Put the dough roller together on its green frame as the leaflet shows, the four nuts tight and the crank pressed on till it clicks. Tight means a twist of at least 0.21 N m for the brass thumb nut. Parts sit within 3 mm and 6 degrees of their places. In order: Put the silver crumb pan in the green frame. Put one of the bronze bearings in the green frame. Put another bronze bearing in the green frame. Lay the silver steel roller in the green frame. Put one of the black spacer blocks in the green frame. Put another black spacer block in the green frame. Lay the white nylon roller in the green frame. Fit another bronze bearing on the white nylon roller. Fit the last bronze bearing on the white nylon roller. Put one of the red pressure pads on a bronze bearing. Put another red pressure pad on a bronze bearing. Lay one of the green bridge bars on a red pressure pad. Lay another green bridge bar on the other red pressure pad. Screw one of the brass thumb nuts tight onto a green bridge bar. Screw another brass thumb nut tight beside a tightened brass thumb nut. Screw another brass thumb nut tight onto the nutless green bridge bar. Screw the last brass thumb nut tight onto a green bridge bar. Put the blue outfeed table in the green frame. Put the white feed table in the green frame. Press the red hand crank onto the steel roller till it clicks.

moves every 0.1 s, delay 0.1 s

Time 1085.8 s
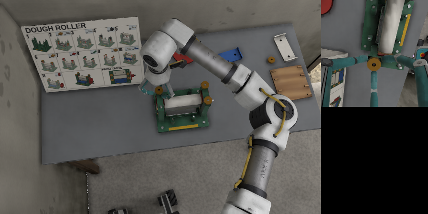C571 R500751350500600500500500400036t500476699i520513699m479511699e577692308

R500498499500424500500t500499500
R500498499500424500500i501500500
R500498498500424500500
R499498499500424500500
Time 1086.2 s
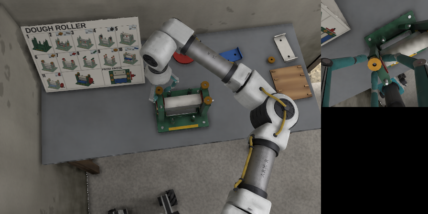C571 R500751350500600500578500437038t500475699i522512699m478513700e577690308

R499498499500424500500
R499499499500424500500
R500499499500424500500
R500499499500425500500
